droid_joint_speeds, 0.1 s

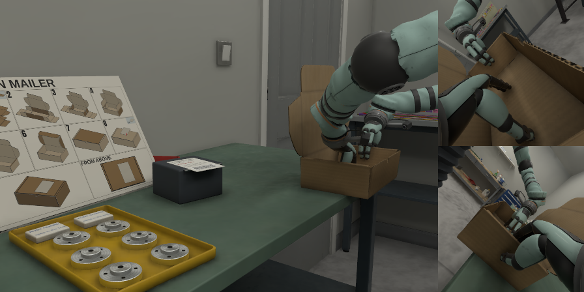R joints 50 39 -53 63 146 -74 -68, 500 -114 47, -3 39 -92, -6 92 39, 13, tips 12 29 103, 17 54 105, 3 55 105. L joints 64 36 -78 76 112 -46 -31, 489 40 13, 0 -1 -100, -15 99 -2, 81, tips 13 7 103, 18 -88 105, 3 -96 105. Torso joints 319. Base. Camera 68 985 276, 65 -74 -18, -75 -66 0

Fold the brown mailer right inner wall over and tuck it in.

[-0.02, 0.00, 0.01, 0.01, 0.01, 0.00, -0.02, 0.99, 0.000, 0.000, 0.000, 0.000, 0.000, 0.000, 0.000, 0.000, 0.000, 0.00, 0.00, 0.00, 0.00, 0.00, 0.00, 0.00, 0.00, 0.000, 0.000, 0.000, 0.000, 0.000, 0.000, 0.004, 0.012, 0.004, 0.000, 0.000, 0.000, 0.00]
